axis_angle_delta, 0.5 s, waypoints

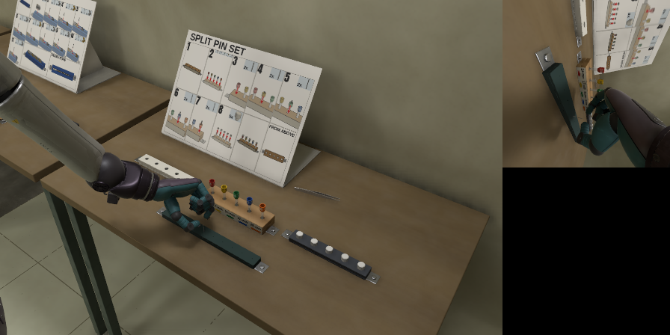R 540 160 39, 20 -74 -64, 96 26 0, 8, tips 17 31 106, 18 63 108, 6 44 74, -10 40 66, -21 39 60. Base. Camera 181 -442 725, 50 62 -61, 78 -63 0

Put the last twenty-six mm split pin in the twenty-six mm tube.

position: 0.0 0.0 -1.0; rotation: 0.52 0.28 -0.81 0.1; gripper: 0.8; thumb: 0.0 0.0 0.0; index: 0.0 0.0 0.0; middle: 0.0 0.0 0.0; ring: 0.0 0.0 0.0; little: 0.0 0.0 0.0
base: 0.0 0.0 0.0
